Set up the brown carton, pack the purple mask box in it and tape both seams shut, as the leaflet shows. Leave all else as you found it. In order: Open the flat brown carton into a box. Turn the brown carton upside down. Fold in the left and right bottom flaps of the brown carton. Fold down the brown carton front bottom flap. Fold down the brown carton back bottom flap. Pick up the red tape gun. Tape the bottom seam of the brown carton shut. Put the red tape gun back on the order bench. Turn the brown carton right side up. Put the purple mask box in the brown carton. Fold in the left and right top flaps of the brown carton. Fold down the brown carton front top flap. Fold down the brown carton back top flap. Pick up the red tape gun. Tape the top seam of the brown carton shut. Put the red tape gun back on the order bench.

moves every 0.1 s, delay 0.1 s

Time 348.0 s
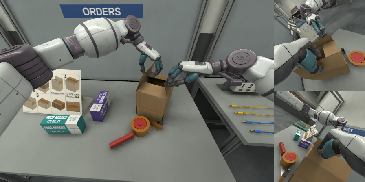C539 R539571356450585515419448526000t519559650i528568655m506561653e659552258 L514572385501600499404501530036t521470653i530414654m506413654e408534323 E500538

R494501504499501498500 L505499497
R493501504 L506500497
R493502504 L506500496
R492502504500501499500 L507501495t505486497
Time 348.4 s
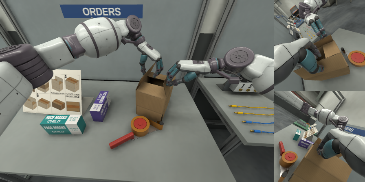C539 R538570357452586515418450527000t520559650i528568655m506560653e658551260 L514572385500600500404500530039t520473654i530414654m506413654e409533323 E500538

R492503505 L507501495t506483496
R502500500500500500500 L499499500t507480496
Rt505522490 Lt509476496
Lt508478496
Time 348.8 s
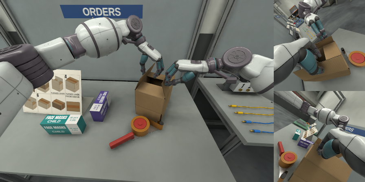C539 R537570357453587516418450527000t520558651i528568655m506560653e658551261 L515572385500600501405500530042t519476654i530414654m506413654e409533323 E500538

hold
hold
Lt505486497
L502498497t505487497
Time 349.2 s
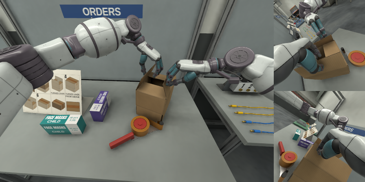C539 R537570357452587516418450527000t519558650i527568655m506560653e658551260 L514572385500600500405500530034t522468653i530414654m506413654e409534323 E500538

hold
Lt505488497
hold
Lt504489497
Lt504490498
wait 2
Lt504491498
hold
R497501502 L503500498
R495501502499501500500 L504500498t503492498
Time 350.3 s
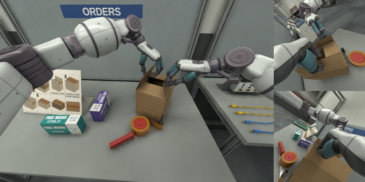C539 R537570357452587516418450527000t519558650i527568655m506560653e658551260 L514571385500600500405500530034t522468653i530414654m506413654e409533323 E500538

R493502502 L504500498499501500500t503491499
R494502502 L504501498t503491499
R495502502
R496502503500500499500 L504501498t504488498
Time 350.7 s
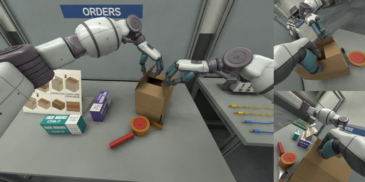C539 R536570357453587516418450528000t519558651i528568655m506560653e658551261 L515571385500600500405500531039t521472653i530414654m506413654e410534323 E500538

R495502503 L504502498t504487498
R495502503 L504502497t504486497
R495502503 L505502497t504485497
R495503503500501500500 Lt505483497
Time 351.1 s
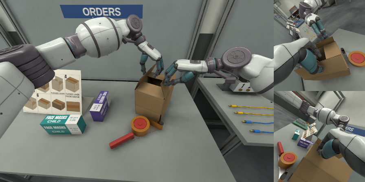C539 R535570358453587516418451528000t519558651i528568655m506560653e657551262 L515571385500600500405500530040t521474654i530414654m506413654e410534324 E500538

R495503503 L505502497
R495503504 Lt506480497
R495504504499500499500 L506502497t507479497
R495504504 L506503497t507478496
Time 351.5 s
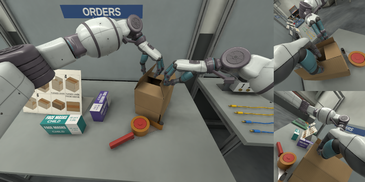C539 R535570358453587517418450529000t519558651i528567655m506560653e657551262 L515571385500600500405500530042t519476654i530414654m506413654e410534324 E500538

R495504504 L506503496t508476496
R500501501 L500501501500500500500t508475495
Lt508473495
Lt508476495
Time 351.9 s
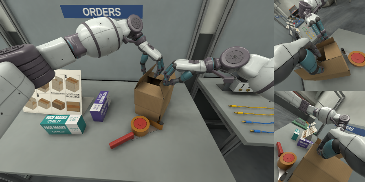C539 R535570358454587516418451530000t520558651i528567655m506560653e657551262 L515571385499600501405499531040t520474654i530414654m506413654e410533324 E500538

R498502502 L503500497
hold
hold
Lt507483495
Lt507484496
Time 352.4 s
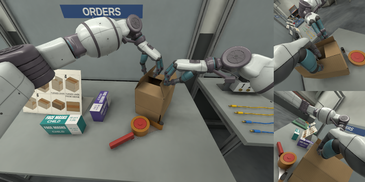C539 R535570358454587516418451530000t520558651i528567655m506560653e657551262 L514571385499600501405499531033t521467653i530414654m506413654e410534323 E500538

hold
Lt507485496
Lt507486496
Lt507487497
hold
Lt507487497
Lt507488497
hold
Lt507488498
Lt507489498
R499502502 L502499497499500499500
R502503500 L499500499
R505503497 L496499501t507489498
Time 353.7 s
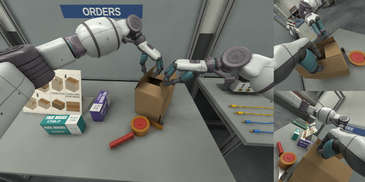C539 R535570358454587516418451529000t520558651i528568655m506560653e657551262 L515571385500600500405500531035t521469653i530414654m506413654e410534324 E500538

R508502495 L495495502
R511502493 L495488503t504494499
R516501491 L497481502500499500500t502496499
R519501490 L499477500t500499499
